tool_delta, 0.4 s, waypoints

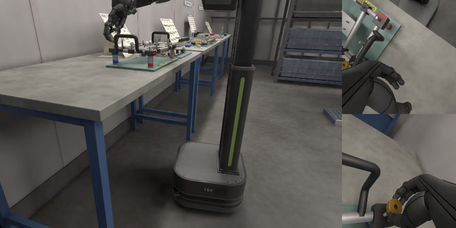R -288 83 1145, 0 100 0, -80 1 -59, 22, tips 12 22 104, 21 57 105, 5 56 105, -9 36 47, -18 35 43. L -229 11 917, -40 69 -60, -21 -71 -68, 32, tips 12 -17 104, 20 -61 106, 5 -62 105, -8 -34 55, -18 -33 50. Base. Camera 1071, 1 39 92, 100 -3 0

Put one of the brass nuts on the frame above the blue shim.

R498500500500500500486t503527490i497484495m499486495r500500500l501499500 L500500500500500500499t500500500i500500499m500500500r500500500l500500500 B500500500
